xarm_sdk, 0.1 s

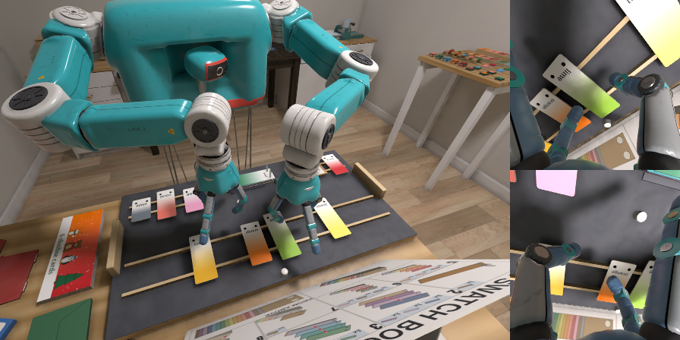R 470 -32 90, 0 0 -100, 54 84 0, 45, tips 0 -29 123, 91 0 113, 0 29 123, -96 0 108. L 535 111 80, 0 0 -100, 1 100 0, 45, tips 0 29 123, 96 0 108, 0 -29 123, -96 0 108. Base. Camera 825 -70 495, -72 23 -65, 31 95 -1
right.set_servo_cartesian([470.4, -31.5, 89.9, 179.9, -0.2, 147.3])
right.set_gripper_position(302)
right.move_thumb(0.0, -29.2, 123.0)
right.move_index(90.7, 0.0, 113.3)
right.move_middle(0.0, 29.0, 122.9)
right.move_ring(-96.3, 0.0, 108.5)
left.set_servo_cartesian([535.0, 111.5, 80.2, -179.8, -0.2, 179.7])
left.set_gripper_position(305)
left.move_thumb(0.0, 29.4, 123.4)
left.move_index(96.4, 0.0, 108.3)
left.move_middle(0.0, -29.3, 123.0)
left.move_ring(-96.4, 0.0, 108.3)
base.move(0.0, 0.0, 0.0)

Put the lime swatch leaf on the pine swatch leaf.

right.set_servo_cartesian([513.5, -70.9, 76.7, 179.9, -0.3, 168.0])
right.set_gripper_position(305)
right.move_thumb(0.0, -29.3, 123.1)
right.move_index(93.7, 0.0, 110.4)
right.move_middle(0.0, 29.2, 122.9)
right.move_ring(-96.4, 0.0, 108.7)
left.set_servo_cartesian([534.7, 88.5, 65.4, -179.7, -0.2, 179.8])
left.set_gripper_position(310)
left.move_thumb(0.0, 29.1, 123.5)
left.move_index(95.9, 0.0, 109.0)
left.move_middle(0.0, -29.7, 123.2)
left.move_ring(-96.5, 0.0, 108.2)
base.move(-0.1, 0.0, 0.0)
